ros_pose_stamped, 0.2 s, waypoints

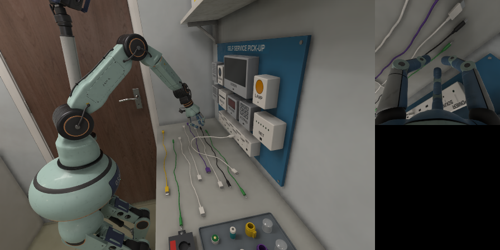R 526 300 81, 39 7 -92, 88 28 39, 24, tips 0 -25 147, 15 9 147, -15 9 146. Base. Camera 319 -678 539, 12 90 -42, 98 -17 -9
pose: {position: {x: 0.5262, y: 0.2996, z: 0.0812}, orientation: {x: 0.583, y: 0.788, z: 0.145, w: 0.138}}
gripper: {position: 0.0236}
thumb: {thumb_x: 0.0000, thumb_y: -0.0246, thumb_z: 0.1466}
index: {index_x: 0.0152, index_y: 0.0088, index_z: 0.1466}
middle: {middle_x: -0.0149, middle_y: 0.0086, middle_z: 0.1464}
base: {forward: 0.0000, left: 0.0000, turn_left: 0.000}

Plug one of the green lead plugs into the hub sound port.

pose: {position: {x: 0.5295, y: 0.3046, z: 0.0783}, orientation: {x: 0.700, y: 0.693, z: 0.140, w: 0.105}}
gripper: {position: 0.0230}
thumb: {thumb_x: 0.0000, thumb_y: -0.0243, thumb_z: 0.1463}
index: {index_x: 0.0153, index_y: 0.0087, index_z: 0.1461}
middle: {middle_x: -0.0147, middle_y: 0.0087, middle_z: 0.1463}
base: {forward: 0.0002, left: 0.0000, turn_left: 0.000}
